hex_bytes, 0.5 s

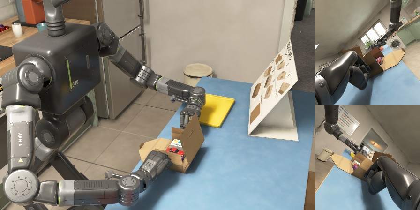R -9 839 1032, 40 68 61, 37 -73 57, 0, tips 21 44 80, 17 48 125, 6 44 75, -10 40 66, -22 38 60. L 73 837 1212, -21 69 -69, 20 73 66, 0, tips 21 -44 80, 18 -46 124, 6 -44 74, -10 -40 66, -22 -38 59. Base. Camera 869, -2 50 87, 100 3 0

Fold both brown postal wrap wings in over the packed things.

835902909800800800FFC80080080080080080080080080080080080080080080083170A914800800800FFF8008008008007F280D800800800800800800800800800800800800
